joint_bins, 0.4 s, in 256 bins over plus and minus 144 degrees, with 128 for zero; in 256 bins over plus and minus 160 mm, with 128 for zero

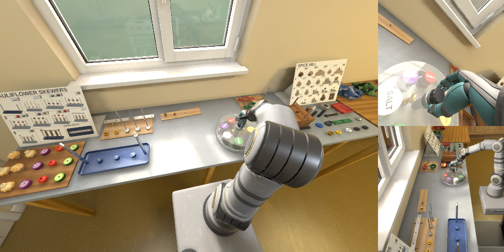R joints 32 1 -7 121 26 26 -40, 409 -228 126, -1 0 -100, 94 -34 -1, 38, tips 12 14 105, 18 64 106, 4 65 105. Torso joints 445. Base. Camera 15 143 634, 64 -13 -75, -20 -98 0

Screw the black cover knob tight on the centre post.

135 141 128 111 135 158 88 119 128 128 128 128 128 128 128 128 128 128 128 128 128
